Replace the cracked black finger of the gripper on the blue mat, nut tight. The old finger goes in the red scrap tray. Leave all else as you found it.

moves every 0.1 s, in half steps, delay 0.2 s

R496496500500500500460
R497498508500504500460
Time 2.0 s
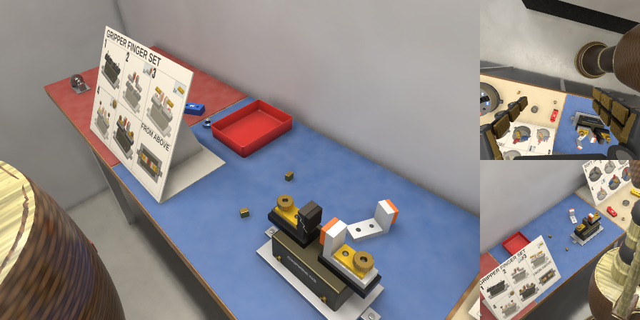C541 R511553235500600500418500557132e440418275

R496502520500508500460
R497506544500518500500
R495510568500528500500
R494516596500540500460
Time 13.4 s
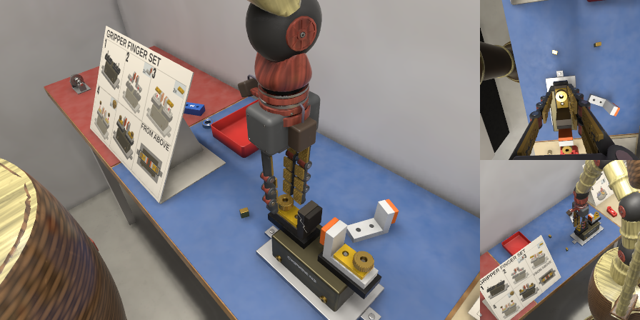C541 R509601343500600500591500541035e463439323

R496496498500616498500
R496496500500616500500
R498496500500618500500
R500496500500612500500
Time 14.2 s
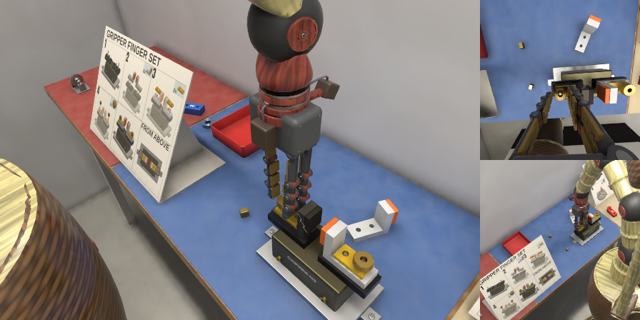C541 R509601343499600500560500420035e463439323

hold
hold
hold
R496496500
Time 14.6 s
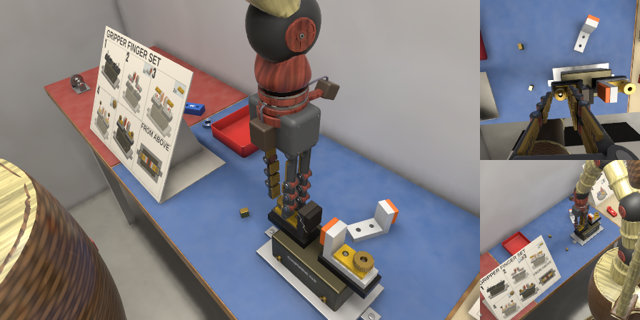C541 R509601343500600500560500420030e463439323

hold
hold
hold
R496496500500492500500
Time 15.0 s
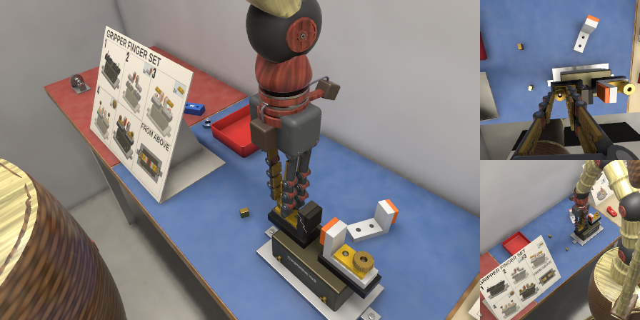C541 R509601342500600500560500420026e463439323

R494496500500454500500
R494496500500412500500
R494496500500386500500
R494496500500382500500
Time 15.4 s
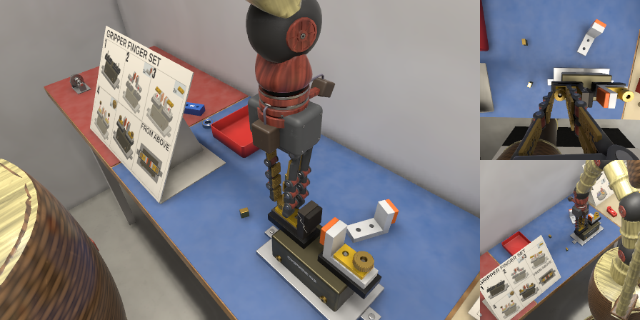C541 R509601342500600500581500441026e463439323

R494496500500380500500
R494496500500380500500
R492496501500380500500
R492494501500382500500
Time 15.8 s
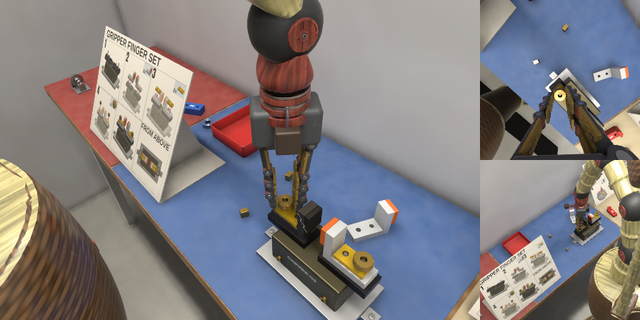C541 R510601342500600500598500519026e463439323

R492496501500380500500
R490496501500380502500
R490496499500380502500
R490496499500380502500
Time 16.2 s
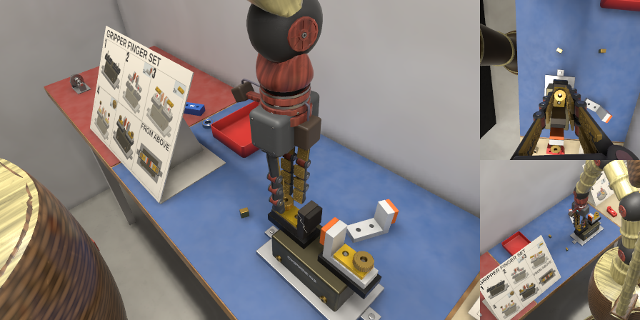C541 R510601343501600500552500585026e463439323

R490496499500380502500
R488496499498382502500
R488496497498382502500
R488496497498380502500
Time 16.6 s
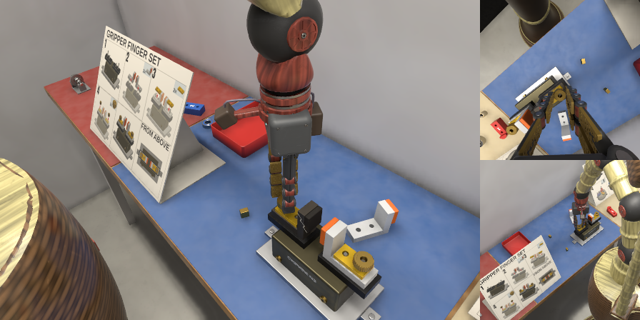C541 R510601343501600501473500596026e462439323

R490498497498380502500
R490498497498380502500
R490498497498380502500
R490498495498380502500
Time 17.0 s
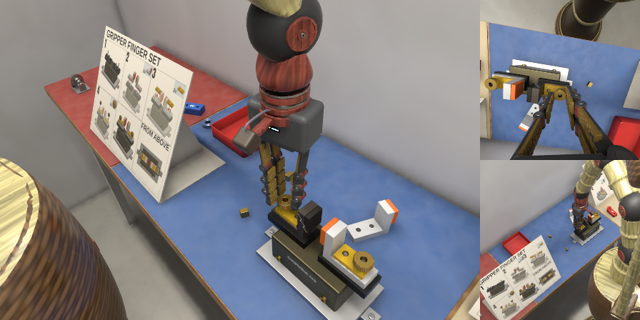C541 R510601343501600501411500545026e463439323

R490498495498382500500
R490498495498382500500
R492498495498380500500
R492498495498380500500
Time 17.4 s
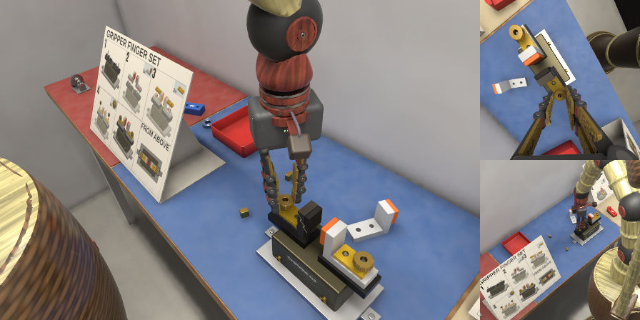C541 R509601343500600501406500465026e463439323

R494498496498380500500
R494498496498380500500
R494498498498380500500
R494498498498388500514
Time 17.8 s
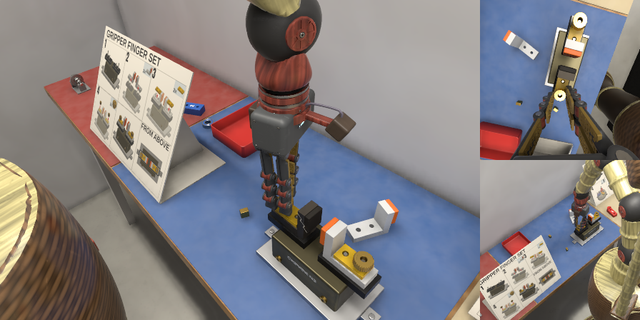C541 R509601343500600500463500407026e463439323

R494500498498426500509
hold
hold
R498498500500500500500
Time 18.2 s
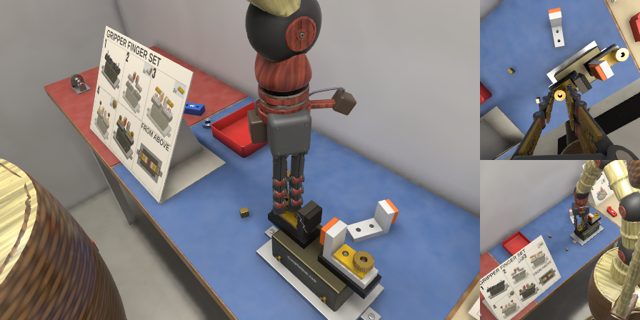C541 R509601343500600500515500401028e463439323

hold
hold
hold
R496496500500546500500
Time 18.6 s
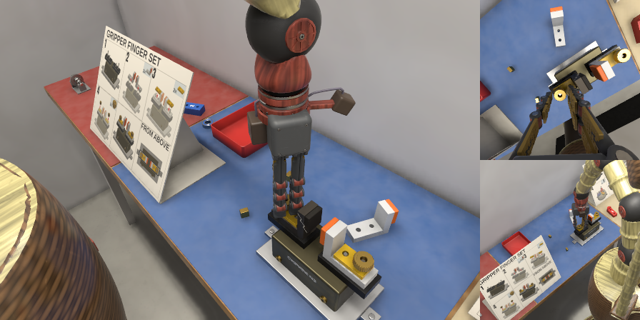C541 R509601343500600500515500401035e463440323

R496496500500592500500
R496496500500616500500
R498496500500618500500
R498496500500618500500
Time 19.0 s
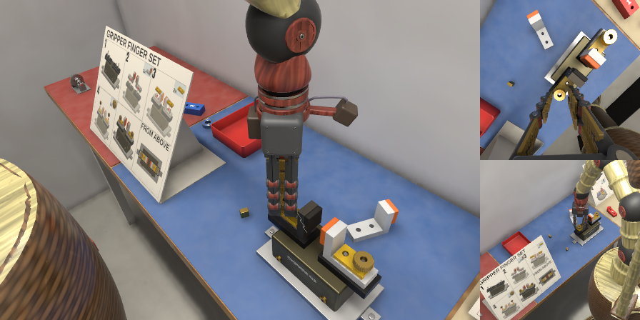C541 R509601343500600500465500406035e463440323

R498496500500618500500
R498498498500618500500
R498498498500618500500
R498496500500618500500
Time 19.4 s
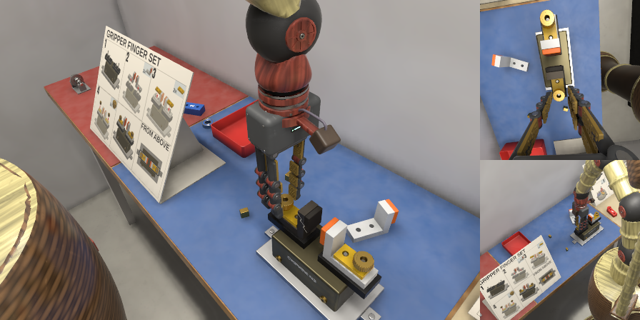C541 R509601343500600500407500462035e463440323

R498496500500618500500
R496496500500618500500
R496496500500618500500
R498496500500618500500
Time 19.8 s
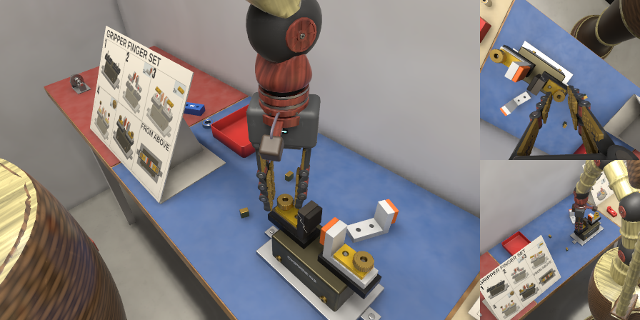C541 R509601343500600500410500543035e463440323

R498496498500618500500
R498498498500618500500
R496496498500618500500
R496496500500618500500
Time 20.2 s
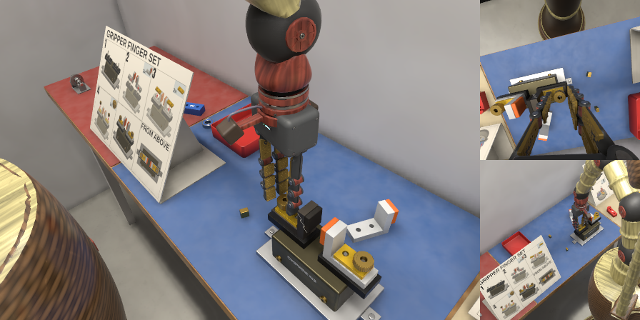C541 R509601343500600500470500595035e463440323

R496496500500618500500
R498496500500618500500
R498496500500618500500
R498496500500618500500
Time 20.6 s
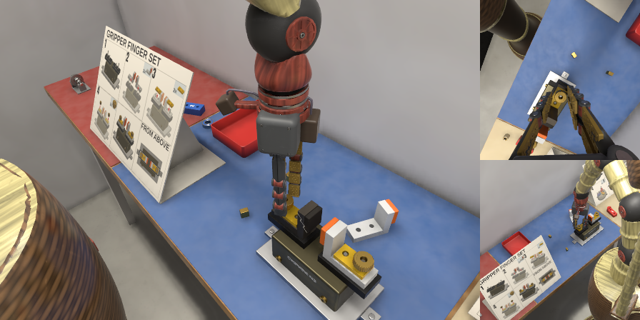C541 R509601343500600500550500586035e463440323

R496496500500618500500
R496496500500618500500
R496496500500618498500
R496498500500616498500
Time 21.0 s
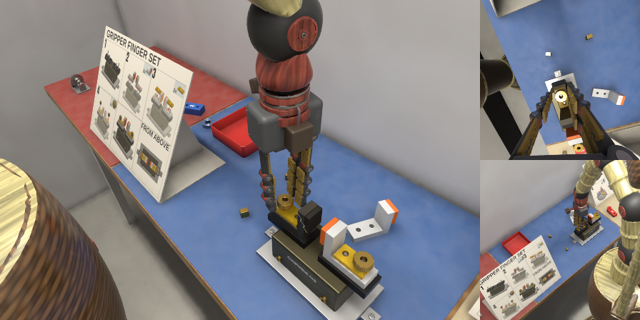C541 R509601343500600500598500521035e463440323

R496498500500616500500
R498498502500618500500
R498496502500612500500
R498496500500572500500
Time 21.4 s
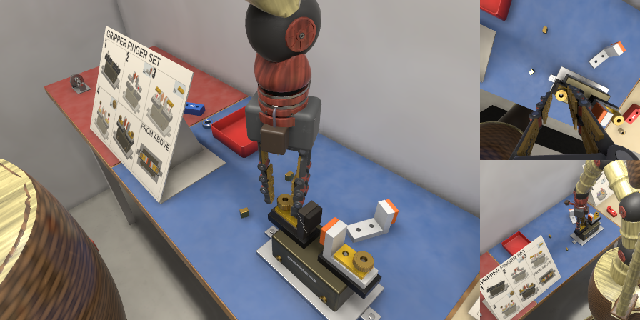C541 R509601343500600500582500443035e463440323

hold
R498496500500504498500
R498496500500500498478
hold
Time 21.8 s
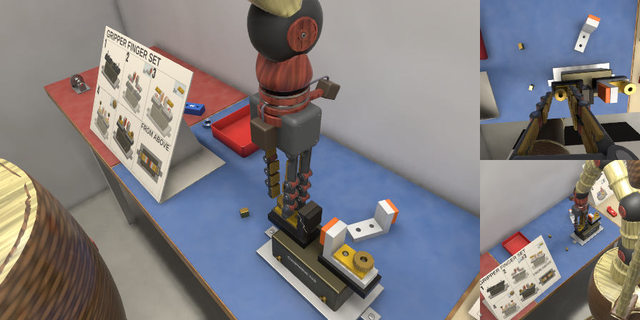C541 R509601343500600500560500420035e463440323

hold
R496498500
hold
hold
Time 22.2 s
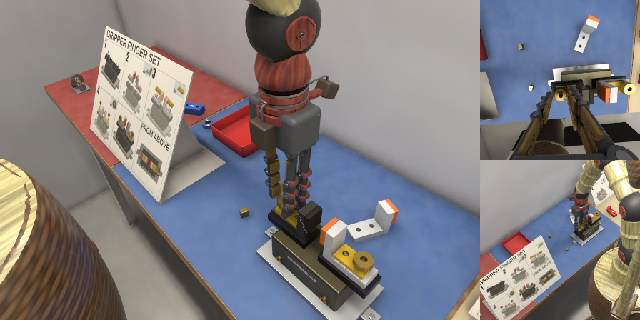C541 R509601343500600500560500420028e463440323

hold
hold
R496496500500492500500
R496496500500454500500
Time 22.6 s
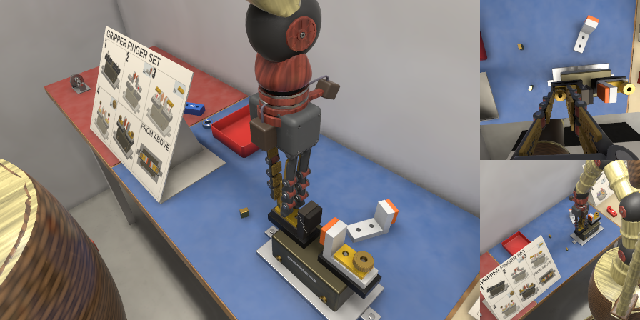C541 R509601343500600500560500420026e463440323

R496496500500412500500
R496496500500386500500
R496496502500382500500
R494496502500382500500
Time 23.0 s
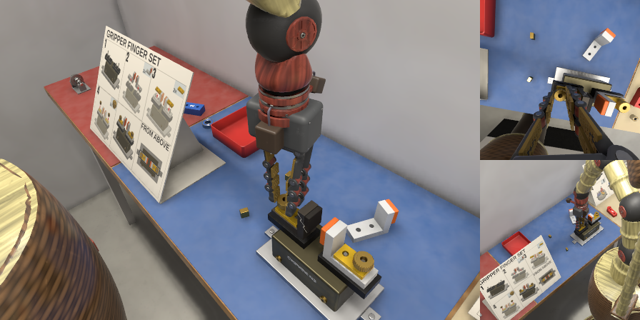C541 R509601343500600500591500459026e463440323

R494496502500380500500
R494496502500380500500
R492496501500380500500
R492498501500380502500
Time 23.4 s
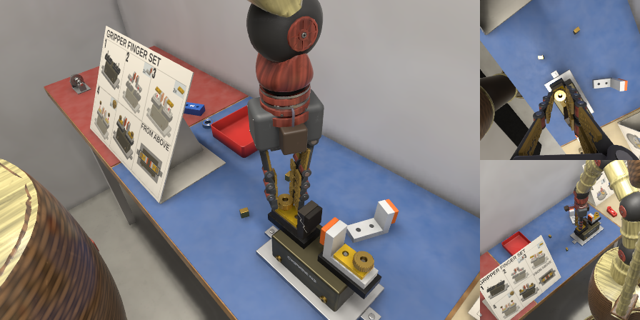C541 R510601343501600500592500539026e462439323

R492498501500380502500
R490498501500380502500
R490498501500380502500
R490498499500380502500
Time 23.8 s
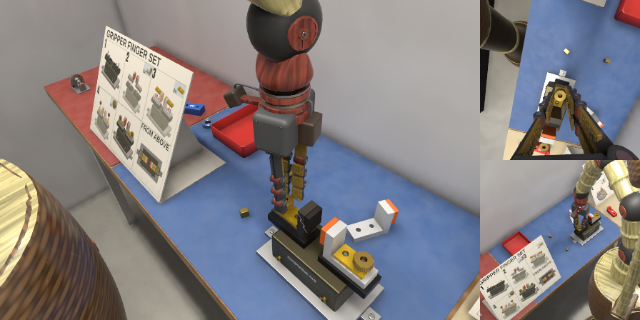C541 R510601343501600500534500594026e462439323

R490498499500380502500
R490498499500382502500
R490498499498382502500
R490498497498380502500
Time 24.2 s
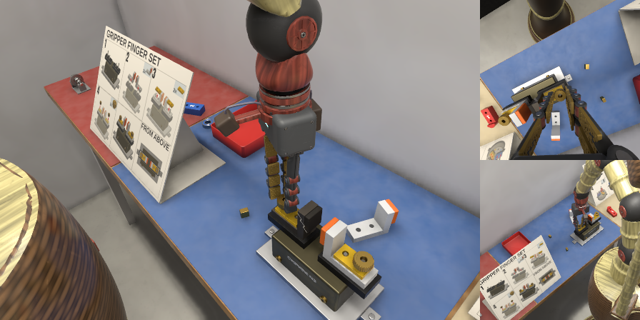C541 R510601343501600501454500589026e462439323

R490498497498380502500
R490498497498380502500
R490498497498380502500
R490500495498380502500
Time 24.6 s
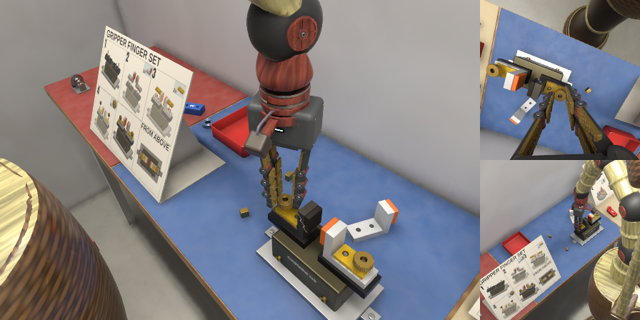C541 R509601343500600500403500526026e462439323

R490500495500382500500
R492500495500382500500
R492500495498380500500
R492500495498380500500
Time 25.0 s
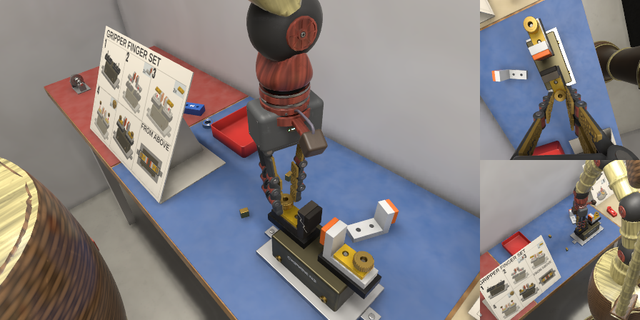C541 R509601343500600501415501447026e462439323

R494498498498380500500
R494498496498380502500
R494498496498388500515
R494498496500428500509
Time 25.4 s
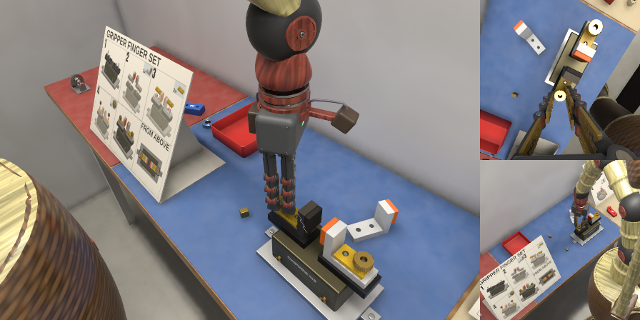C541 R509601343500600500483500401026e462439323

R494498498500470500500
hold
hold
hold
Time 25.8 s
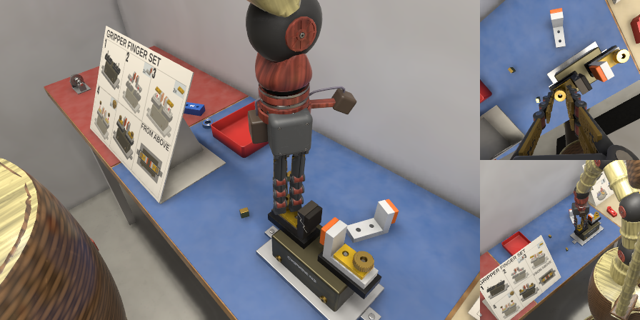C541 R509601343500600501515501401026e462439323

hold
hold
hold
hold
hold
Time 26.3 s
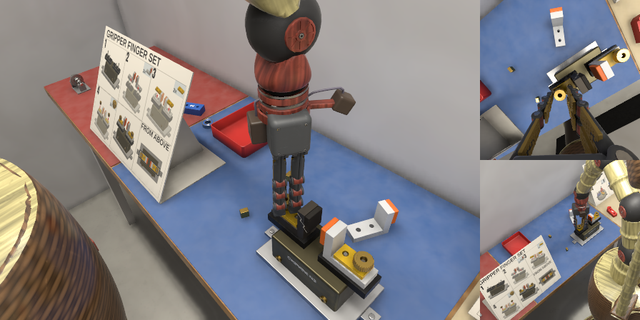C541 R509601343500600500515500401035e462439323

hold
R498498500500546500500
R498498500500592500500
R498496500500616500500
R498496500500616500500
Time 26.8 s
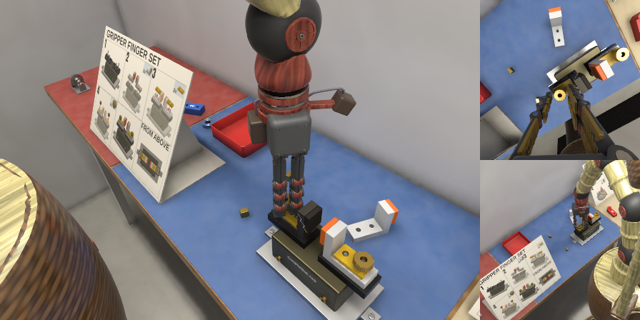C541 R509601343500600500495500400035e463440323

R498496498500618500500
R496496498500618500500
R496496500500618500500
R496496502500618500500
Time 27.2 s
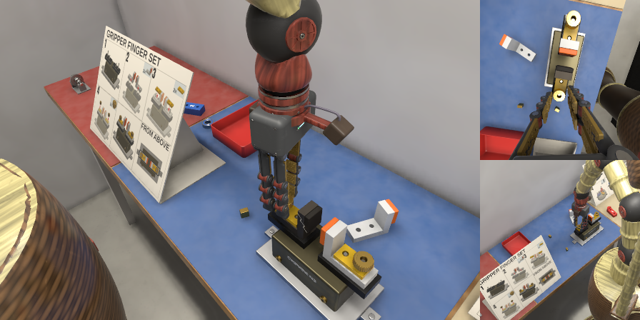C541 R509601343500600500423500436035e463440323

R498498500500618500500
R498496500500618500500
R498496498500618500500
R496496500500618500500
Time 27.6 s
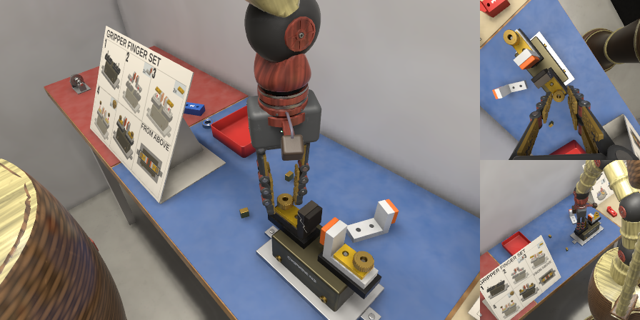C541 R509601343500600500401500513035e463440323

R496498500500618500500
R498498500500618500500
R498498500500618500500
R498496500500618500500
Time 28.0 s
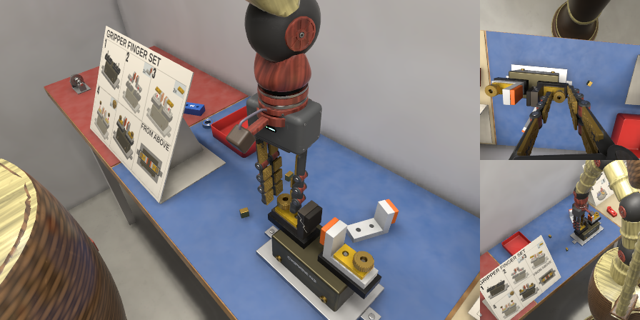C541 R509601343500600500442500582035e463440323

R496496500500618500500
R496496500500618500500
R496498498500618500500
R496498498500618500500
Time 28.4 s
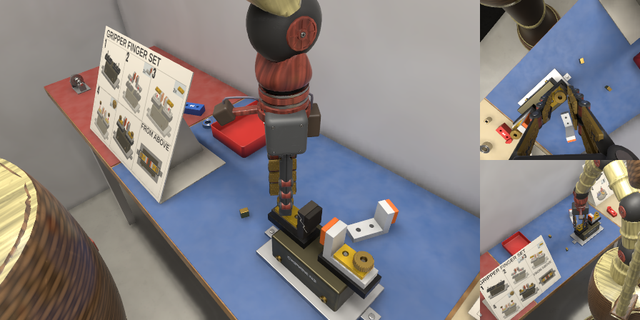C541 R509601343500600500521500598035e463440323

R496496500500618500500
R496496500500618498500
R498496500500618498500
R496498498500618500500
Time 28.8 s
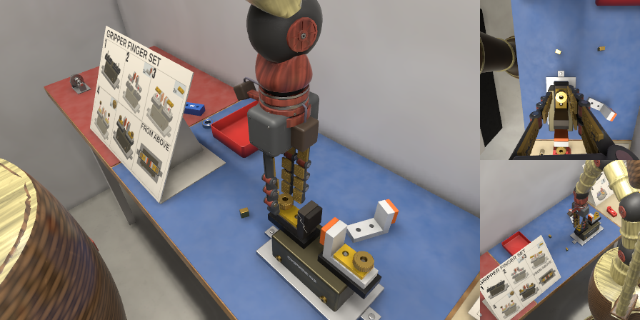C541 R509601343500600500586501550035e463440323

R498496500500618500500
R496496500500616500500
R498496500500616498500
R496498500500610498500
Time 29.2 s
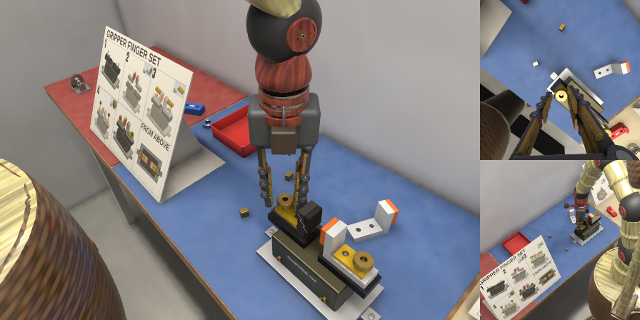C541 R509601343500600500595500470035e463440323

R496498500500572500500
R498496500500530500500
hold
R498496500500500500479
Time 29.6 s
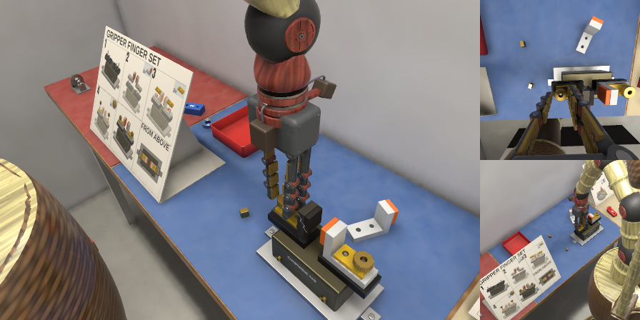C541 R509601343500600500560500420035e463440323

hold
hold
hold
hold
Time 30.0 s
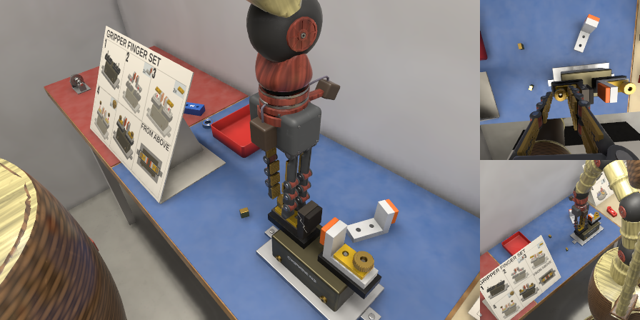C541 R509601343500600500560500420030e463440323

hold
hold
hold
R496498500500492500500
